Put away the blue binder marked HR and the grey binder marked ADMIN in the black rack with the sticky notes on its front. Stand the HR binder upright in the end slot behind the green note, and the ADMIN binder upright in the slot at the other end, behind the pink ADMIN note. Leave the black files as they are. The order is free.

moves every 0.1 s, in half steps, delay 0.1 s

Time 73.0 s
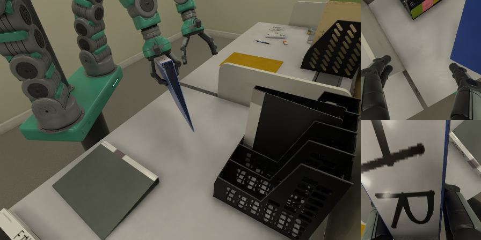C540 R487587415531591473408521466018t500475645i512509646m488510646e414489416 L515594472529588463411511456120t500569646i512432647m488432647e446499521

R554416514456468476500e471484582 L475514603492460497500
R557436512455472478500 L468510586492468497500
R557456512453474477500 L469508570494476499500
R559482513451476477500e500534622 L475508550496484501500
R559502511449480477500e515556621 L484502534498490500500
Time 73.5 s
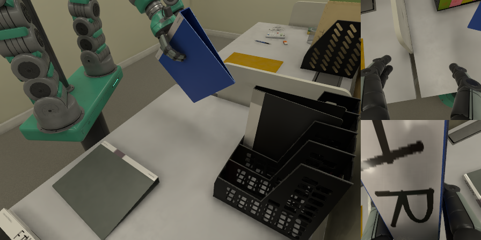C540 R503569418558566452426517435018t500475645i512509646m488510646e410490441 L509598495542585467428509431120t500569646i512432647m488432647e434498534

R561520511452484475500e529578623 L493500515
R563528511456486474500e536598628
R555528510464490475500e531610623
R543526508471496479500
R531518508481498482500
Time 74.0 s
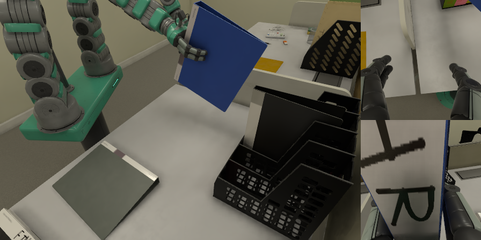C540 R518573421574530440437503423018t500475645i512509646m488510646e418514472 L507598498543584468430509429120t500569646i512432647m488432647e433498535

R522512504490498488500e507570552
R512504502495498493500e499540528
hold
hold
hold
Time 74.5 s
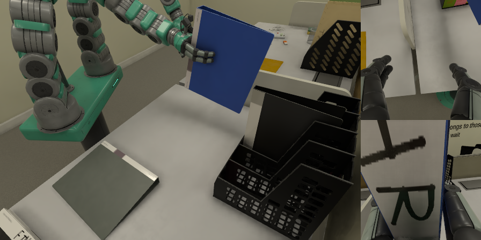C540 R523575422577520439438502422018t500475645i512510646m488510646e419524479 L507598498543584468430509429120t500569646i512432647m488432647e433498535

R512504492498500498500
R528508481497500495500
R549514466494500491500
R565520453492500488500
R577526443490500488500e581574480
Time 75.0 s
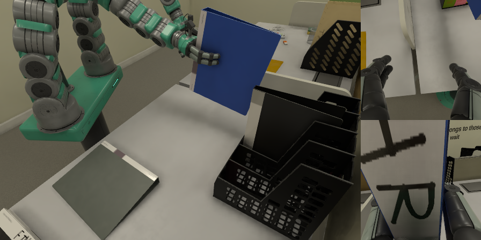C540 R530577417577514438437502422018t500475645i512510646m488510646e429534479 L507598498543584468430509429120t500569646i512432647m488432647e433498535

R582524442488498486500e592558462
R586524442488496486500e596552450
R586516442487496483500e592554443
R587512445488496486500e584550438
R585506446490498488500
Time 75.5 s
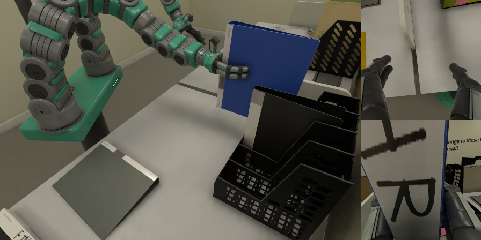C540 R553581401578498438438502422018t500475645i512510646m488510646e453546465 L507598498543584468430509429120t500569646i512432647m488432647e433498535

R581506446494498491500
R575504446495496493500
R565502455497496495500
R552508461
R537514476
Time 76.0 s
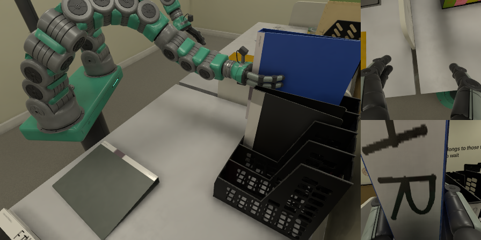C540 R572583388578492438438502422018t500475645i512510646m488510646e470551447 L507598498543584468430509429120t500569646i512432647m488432647e433498535

R521522485
R509534494
R504544499
R502552502502500502500
R501556504503500505500
